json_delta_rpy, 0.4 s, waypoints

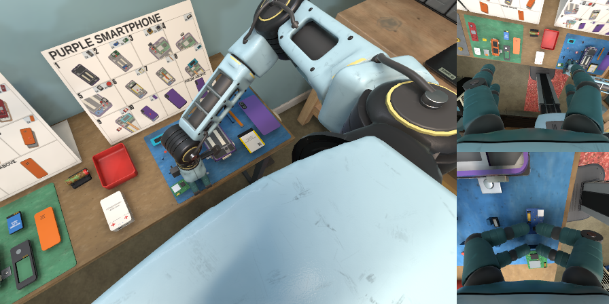R 334 -109 826, 0 0 -100, -99 17 0, 7, tips 19 -12 109, 19 11 108, -19 12 109, -19 -12 109. L 508 172 1317, 0 0 -100, 0 -100 0, 112, tips 19 66 131, 19 -66 131, -19 -66 131, -19 66 131. Base. Head -40 64. Camera 102 -43 1461, 33 -28 -90, -65 -76 0

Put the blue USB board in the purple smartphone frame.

{"right": {"position": {"x": -3.9, "y": -3.6, "z": 9.6}, "rotation": {"roll": 0.1, "pitch": 0.1, "yaw": 11.2}, "grip": 0.00, "thumb": {"thumb_x": 0.0, "thumb_y": 3.1, "thumb_z": -2.0}, "index": {"index_x": 0.0, "index_y": -4.8, "index_z": -2.6}, "middle": {"middle_x": 0.0, "middle_y": -5.0, "middle_z": -3.0}, "ring": {"ring_x": 0.0, "ring_y": 5.0, "ring_z": -3.0}}, "base": {"forward": 0.2, "left": -0.1, "turn_left": 0.0}, "head": {"pan": 0.1, "tilt": -0.1}}
